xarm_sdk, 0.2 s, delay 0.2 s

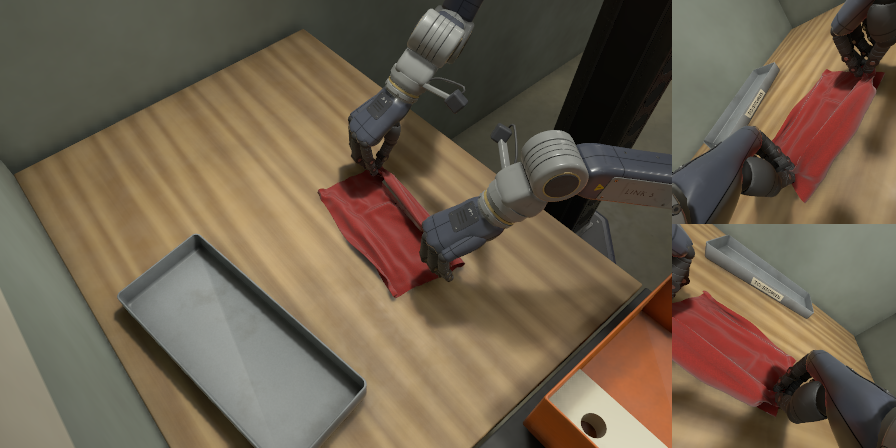R 511 -87 858, 0 0 -100, 99 -14 0, 0, tips 16 45 122, 23 56 127, 5 50 125, -13 47 122, -28 49 109. L 553 129 858, -1 1 -100, -87 50 1, 0, tips 16 -40 125, 22 -52 126, 5 -50 126, -13 -47 122, -28 -48 110. Base. Camera 927 405 1574, -32 -49 -81, -80 60 -5
right.set_servo_cartesian([511.4, -86.9, 858.1, -180.0, -0.2, 81.9])
right.set_gripper_position(0)
right.move_thumb(16.3, 45.3, 122.1)
right.move_index(23.0, 55.8, 127.0)
right.move_middle(5.2, 50.2, 125.2)
right.move_ring(-12.6, 47.3, 121.7)
right.move_little(-28.0, 49.3, 109.2)
left.set_servo_cartesian([552.9, 129.0, 857.8, 179.2, 0.0, -120.0])
left.set_gripper_position(0)
left.move_thumb(16.1, -40.0, 125.2)
left.move_index(22.3, -51.6, 126.1)
left.move_middle(4.7, -50.2, 125.7)
left.move_ring(-12.9, -46.7, 121.7)
left.move_little(-27.9, -48.5, 109.6)
base.move(0.0, 0.0, 0.0)

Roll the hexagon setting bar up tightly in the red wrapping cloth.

right.set_servo_cartesian([513.6, -87.2, 855.6, -180.0, -0.2, 82.0])
right.move_thumb(19.7, 71.5, 108.0)
right.move_index(19.0, 32.6, 116.7)
right.move_middle(4.4, 42.8, 120.9)
right.move_ring(-12.6, 47.0, 121.7)
right.move_little(-27.8, 50.1, 109.1)
left.set_servo_cartesian([557.1, 128.6, 855.4, 179.6, 0.3, -120.0])
left.move_thumb(19.5, -76.2, 106.4)
left.move_index(18.5, -29.8, 116.4)
left.move_middle(5.0, -40.3, 120.7)
left.move_ring(-12.9, -46.6, 121.7)
left.move_little(-27.8, -48.4, 109.5)
